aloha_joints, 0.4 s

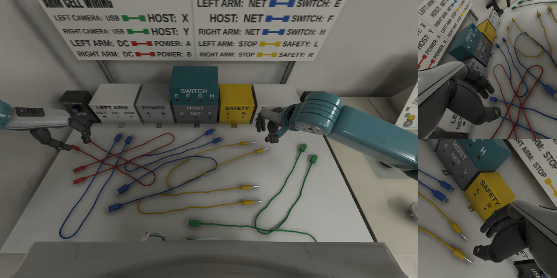R joints 52 51 -60 125 36 -77 50, 454 -186 104, 0 -4 -100, 96 26 -1, 27, tips 15 25 125, 24 68 125, 7 68 125. L joints 5 52 22 120 83 -92 -29, 373 362 173, 0 0 -100, -64 77 0, 27, tips 15 -26 124, 24 -68 125, 6 -68 125. Torso joints 351. Base. Head 0 55. Camera 125 0 546, 57 0 -82, 0 -100 0
[0.088, 0.911, 0.380, 2.100, 1.450, -1.610, -0.507, 0.28, 0.015, -0.026, 0.124, 0.024, -0.068, 0.125, 0.006, -0.068, 0.125, 0.912, 0.891, -1.055, 2.177, 0.636, -1.341, 0.867, 0.29, 0.015, 0.025, 0.125, 0.024, 0.068, 0.125, 0.007, 0.068, 0.125, 0.351, 0.000, 0.000, 0.000, 0.001, 0.965]

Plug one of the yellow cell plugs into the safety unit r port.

[0.087, 0.909, 0.381, 2.100, 1.451, -1.609, -0.509, 0.29, 0.015, -0.024, 0.124, 0.024, -0.068, 0.125, 0.006, -0.068, 0.125, 0.912, 0.625, -1.122, 2.013, 0.432, -1.497, 1.031, 0.29, 0.015, 0.025, 0.125, 0.024, 0.068, 0.125, 0.007, 0.068, 0.125, 0.351, 0.000, 0.000, 0.000, 0.001, 0.965]
